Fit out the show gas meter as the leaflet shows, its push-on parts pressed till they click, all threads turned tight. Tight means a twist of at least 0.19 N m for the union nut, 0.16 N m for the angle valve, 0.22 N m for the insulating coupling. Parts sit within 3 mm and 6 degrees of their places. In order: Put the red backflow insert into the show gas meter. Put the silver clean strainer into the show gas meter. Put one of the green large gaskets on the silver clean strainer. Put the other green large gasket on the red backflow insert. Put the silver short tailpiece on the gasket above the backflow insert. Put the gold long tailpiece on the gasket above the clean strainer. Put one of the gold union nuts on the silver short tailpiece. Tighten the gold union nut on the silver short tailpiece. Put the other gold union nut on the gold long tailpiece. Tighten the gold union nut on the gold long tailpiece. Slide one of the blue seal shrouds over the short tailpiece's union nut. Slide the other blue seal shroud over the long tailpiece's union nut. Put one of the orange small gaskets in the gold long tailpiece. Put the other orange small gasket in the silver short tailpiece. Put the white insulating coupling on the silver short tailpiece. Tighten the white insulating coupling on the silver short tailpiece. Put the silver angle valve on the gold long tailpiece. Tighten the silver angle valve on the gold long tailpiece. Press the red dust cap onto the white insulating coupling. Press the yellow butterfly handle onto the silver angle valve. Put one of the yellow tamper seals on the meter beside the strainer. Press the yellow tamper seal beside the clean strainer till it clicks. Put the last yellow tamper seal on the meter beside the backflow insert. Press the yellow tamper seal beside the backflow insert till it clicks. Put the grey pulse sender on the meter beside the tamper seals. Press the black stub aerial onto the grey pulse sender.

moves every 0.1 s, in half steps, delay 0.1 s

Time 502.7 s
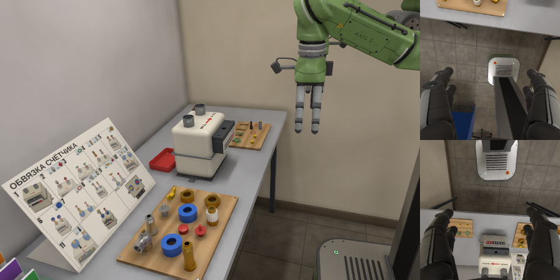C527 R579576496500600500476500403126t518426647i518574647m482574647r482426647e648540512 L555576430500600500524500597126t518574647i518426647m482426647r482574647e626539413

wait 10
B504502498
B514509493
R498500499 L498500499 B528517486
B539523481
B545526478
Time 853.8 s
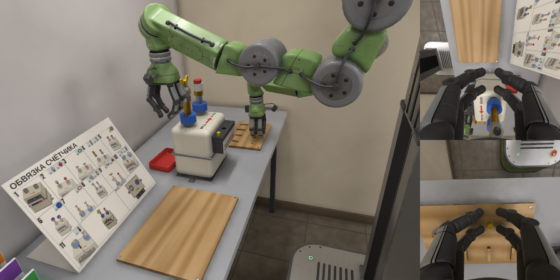C527 R542655564506600497466500406021t518482647i518518647m482519647r482482647e597582516 L462582464500600499406500535014t519515647i518485646m482485646r482515647e529541433

R502508499t500505500i500494500m500494500r500505500
R502504499t500505500r500505500
R501502497t500505500i500494500m500494500r500505500
Rt500505500i500494500m500494500r500505500
Rt500505500i500494500m500499500r500501500
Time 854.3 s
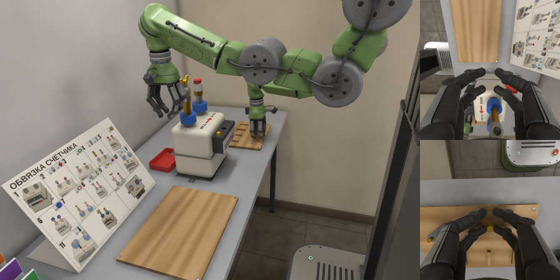C527 R543657564506600498466500406008t518488647i518512647m482513647r482486647e597583516 L462582464500600499406500535014t519515647i518485646m482485646r482515647e529541433

R502500499t500505500i500494499m500500499r500500499
Rt500505500i500495499
Rt500502499i500495498m500492498r500508498
Rt500505496i500490495m500486495r500514495
Rt500502498i500495498m500491498r500508498
Rt500502499
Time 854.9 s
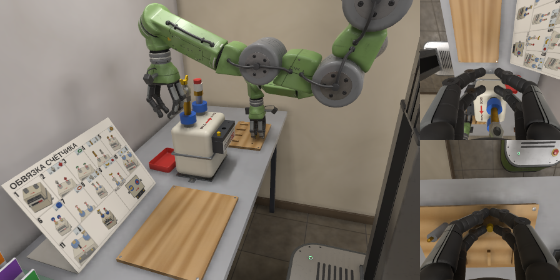C527 R543657564506600498466500406000t518493646i518506646m482512647r482487647e597583516 L462582464500600499406500535014t519515647i518485646m482485646r482515647e529541433

hold
hold
Ri500497498
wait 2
R502482499
R501460497
R493434488m500492497
R486420476
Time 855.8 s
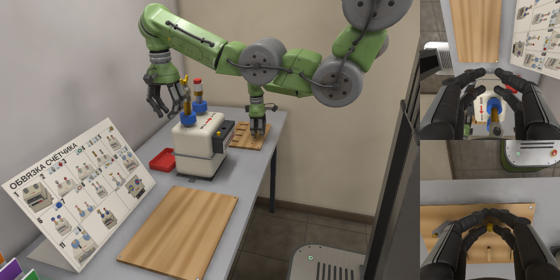C527 R543653564506600498466500406000t518493646i518506646m482512648r482486647e597582515 L462582464500600499406500535014t519515647i518485646m482485646r482515647e529541433

R476412462
R469414450
R461418442
R457422438
R455428434
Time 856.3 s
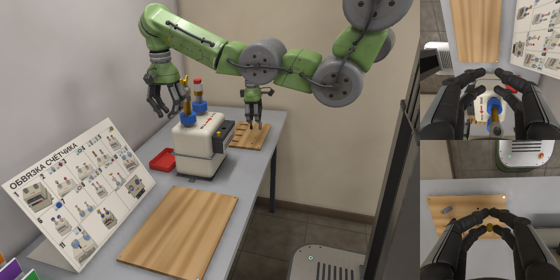C527 R535631553506600499466500406000t518493646i518506646m482512648r482486647e596577513 L462582464500600499406500535014t519515647i518485646m482485646r482515647e529541433

R454434430498500501500
R452436427
R452440425
R449446424
R449456424501500502500
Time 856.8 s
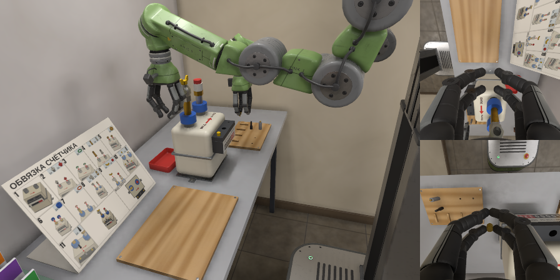C527 R523614535505600498466500406000t518493646i518506646m482512648r482486647e590570510 L462582464500600499406500535014t519515647i518485646m482485646r482515647e529541433

R458474435
R469490452498500501500
R482510473
R495524489
R501520497
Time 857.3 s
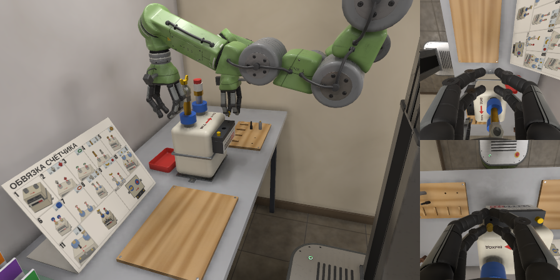C527 R512609520505600499466501406000t518493646i518506646m482512648r482486647e582567508 L462582464500600499406500535014t519515647i518485646m482485646r482515647e529541433

hold
hold
hold
R503500501
R503502501
R501504502
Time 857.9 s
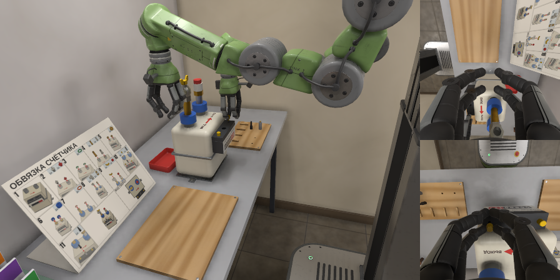C527 R512611520505600498466500406000t518493646i518506646m482512648r482486647e582569508 L462582464500600499406500535014t519515647i518485646m482485646r482515647e529541433

R502506499e500494500 Le496502502
R502506499
R502506499
R502508499
R502508499
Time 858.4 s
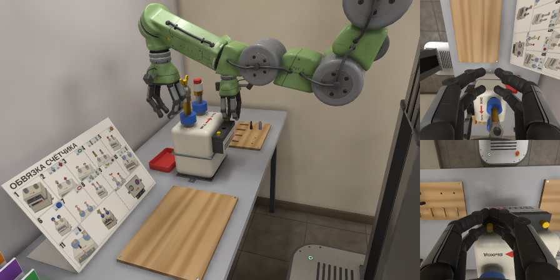C527 R512613520505600498466500406000t518493646i518506646m482512648r482486647e583569508 L462582464500600499406500535014t519515647i518485646m482485646r482515647e529541433

R502508499
R502506499
hold
hold
Rt500502499
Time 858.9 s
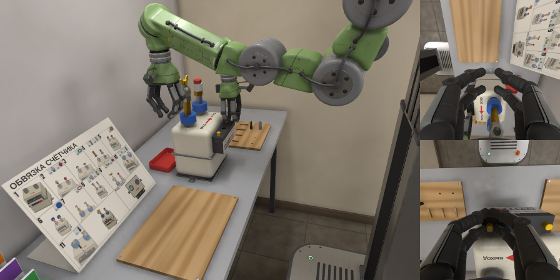C527 R512615520505600498466500406000t518493646i518506646m482512647r482486647e583570508 L462582464500600499406500535014t519515647i518485646m482485646r482515647e529541433

R502498499t500499499i500500499m500496498r500505498
Rt500494500i500506500m500501499r500500499
Rt500491500i500511500m500504499r500497499
Rt500492501i500510501m500505499
R503496501r500497500
R503486501m500502500r500499500
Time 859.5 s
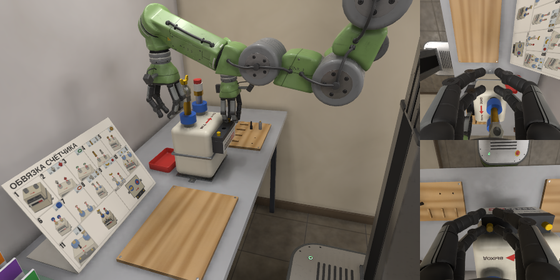C527 R512615520505600498466500406014t518485646i518514646m482515646r482484646e583570508 L462582464500600499406500535014t519515647i518485646m482485646r482515647e529541433

R503476501
R503480501
hold
hold
hold
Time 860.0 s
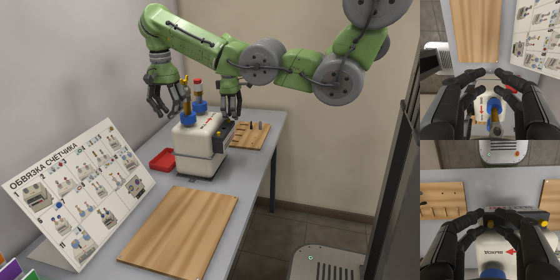C527 R512612520505600498466500406018t518483647i518516646m482517646r482483646e583568508 L462582464500600499406500535014t519515647i518485646m482485646r482515647e529541433

R502500499t500505500i500496500m500496500r500504500
R502502499
Rt500505500i500495500m500495500r500504500
Rt500505500i500495500m500495500r500505500
R502502499t500505500i500495500m500495500
R502506499t500505500i500495500m500495500r500505500
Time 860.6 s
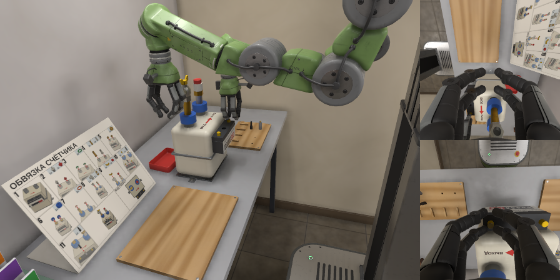C527 R512612520505600498466500406005t518490647i518511647m482511646r482488646e583568508 L462582464500600499406500535014t519515647i518485646m482485646r482515647e529541433

R504508498t500505500i500495500m500495500r500505500
R504508498i500495500m500495500r500505500
R506512498t500501499i500499499m500499499r500502499
R506518500t500505498i500493497m500494498r500507497
R506524500m500494498
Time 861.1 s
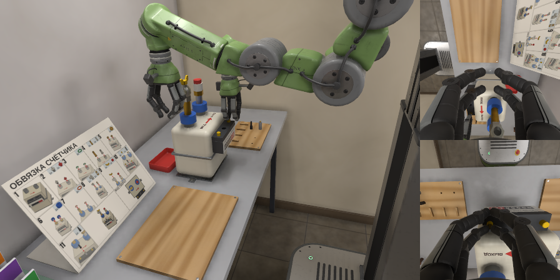C527 R512613520504600499466500406000t518494647i518507647m482508646r482490647e583569508 L462582464500600499406500535014t519515647i518485646m482485646r482515647e529541433

R506526500
hold
hold
hold
R507504501t500502498i500496498m500495499r500506499
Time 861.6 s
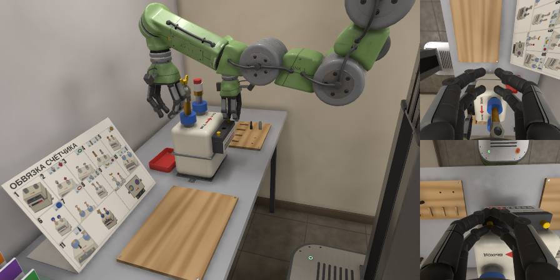C527 R512614520502600499466500406000t518495647i518507647m482508646r482490646e584570508 L462582464500600500406500535014t519515647i518485646m482485646r482515647e529541433

R508486503t500495499i500503499m500502500r500499500
R511476511t500487500i500511500m500509500r500491500
R517470525t500486500i500513500m500511500r500488500
R534486551
R548504575t500496500
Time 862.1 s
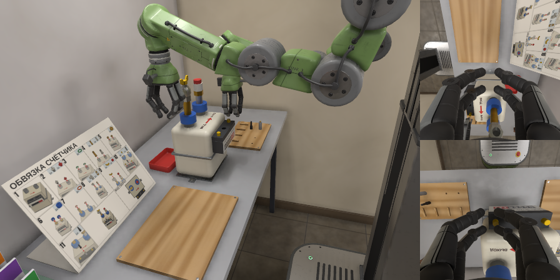C527 R514609524504600498466500406019t518482647i518517646m482516646r482484646e584567508 L462582464500600499406500535014t519515647i518485646m482485646r482515647e529541433

R555520586501500502500
R554528588
R553534586503500501500
R553538586503500501500
R552540585
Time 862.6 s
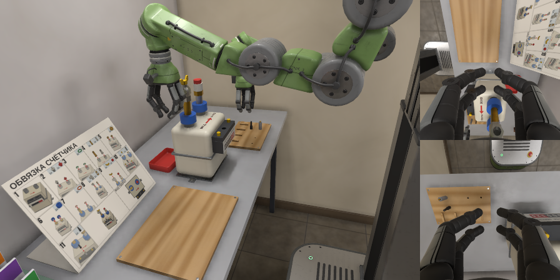C527 R529616548503600498466499406025t518480647i518520646m482520647r482480646e592571512 L462582464500600499406500535014t519515647i518485646m482485646r482515647e529541433

R553542582503500503500
R553544582
R551546581
R550550579503500501500
R547552578503500503500
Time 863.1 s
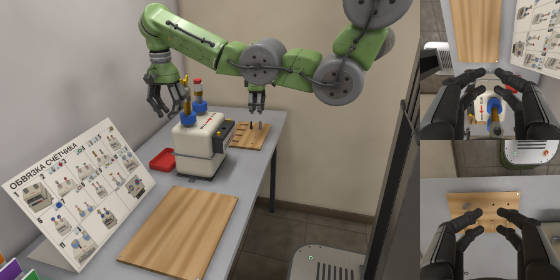C527 R542628570501600499466499406025t518480647i518520646m482520647r482480646e597575517 L462582464500600499406500535014t519515647i518485646m482485646r482515647e529541433

R543552567
R536552556
R523546536
R511536517
R503520503
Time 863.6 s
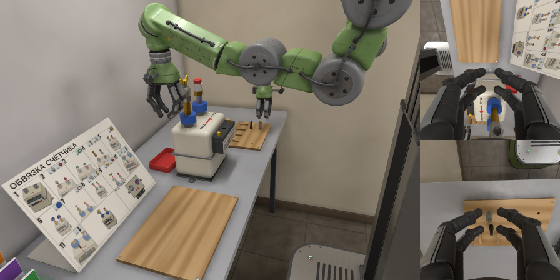C527 R552642585500600499466499406025t518480647i518520646m482520647r482480646e597579523 L462582464500600499406500535014t519515647i518485646m482485646r482515647e529541433

hold
hold
hold
R499518498
R499536498
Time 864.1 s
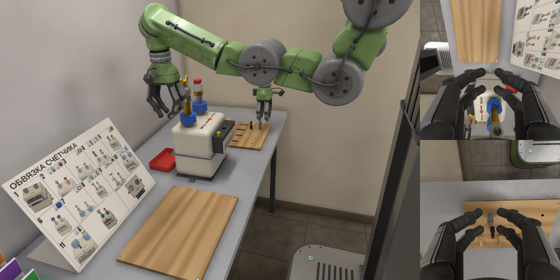C527 R552644586500600500466500406025t518480647i518520646m482520647r482480646e597579523 L462582464500600499406500535014t519515647i518485646m482485646r482515647e529541433

R499536498501502502500
R499526498t500503500i500498500m500497500r500502500
R504516498t500505500i500496500m500495500r500504500
R502510499t500505500i500496500
Rt500505500i500496500m500495500r500504500
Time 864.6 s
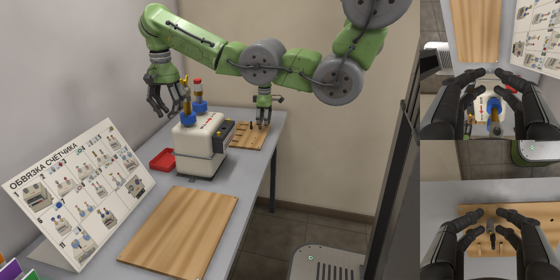C527 R551652585499600500466500406019t518483647i518518646m482517647r482483646e597581523 L462582464500600499406500535014t519515647i518485646m482485646r482515647e529541433

R501500497t500505500i500496500m500495500r500504500
Rt500505500i500496500m500495500r500504500
Rt500505500i500495500m500500499r500499500
Rt500505500i500495500m500500499r500499500
Rt500505500i500495500
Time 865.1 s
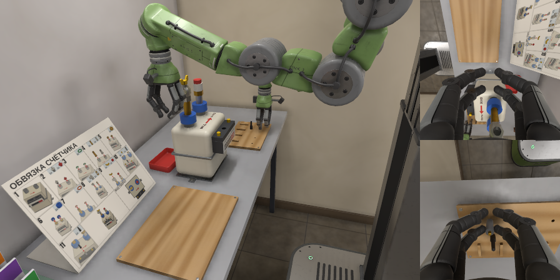C527 R551653585499600500466500406005t518491647i518512646m482514647r482484647e597581523 L462582464500600499406500535014t519515647i518485646m482485646r482515647e529541433

Rt500504500i500495500
Ri500495500
Ri500499500r500502500
Rt500504498i500494497m500494498r500507498
Ri500496497m500495498r500506498
hold
